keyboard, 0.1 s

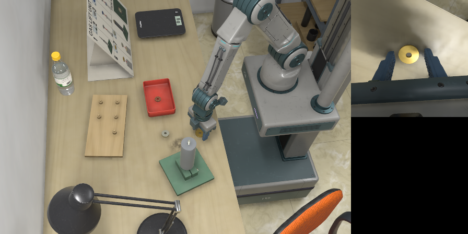R 123 1328 808, 0 100 0, 59 0 -81, 50. Camera 1341, 2 83 55, 100 -2 0

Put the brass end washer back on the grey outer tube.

> w1 x40
